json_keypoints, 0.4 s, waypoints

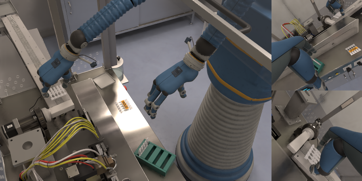R 1016 -273 177, 9 -30 -95, 97 25 1, 49, tips 26 23 198, 26 125 199, 11 72 101, -19 69 90. L 594 86 241, 0 0 -100, -100 0 0, 154, tips 26 17 196, 37 -167 198, 7 -168 200, -22 -169 194. Camera 1086 761 1155, -31 -62 -72, -89 45 0
{"right": {"points": [1005.5, -236.1, 291.1, 982.9, -281.3, 176.9, 1049.8, -264.0, 177.7], "thumb": [26.1, 23.5, 197.6], "index": [26.3, 125.1, 199.4], "middle": [11.1, 71.9, 101.2], "ring": [-18.7, 68.6, 89.9]}, "left": {"points": [594.8, 85.6, 360.9, 507.5, 85.8, 241.3, 681.1, 85.6, 240.6], "thumb": [26.4, 17.3, 196.4], "index": [37.1, -167.1, 198.5], "middle": [7.1, -167.7, 199.6], "ring": [-22.1, -168.5, 193.7]}}

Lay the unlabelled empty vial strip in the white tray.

{"right": {"points": [990.8, -240.3, 328.0, 974.7, -283.5, 213.9, 1026.8, -270.1, 214.2], "thumb": [26.4, 34.4, 196.6], "index": [27.4, 113.7, 198.4], "middle": [11.1, 72.1, 100.8], "ring": [-18.7, 68.6, 89.8]}, "left": {"points": [593.7, 86.1, 361.3, 506.8, 86.3, 241.4, 680.4, 86.2, 241.3]}}
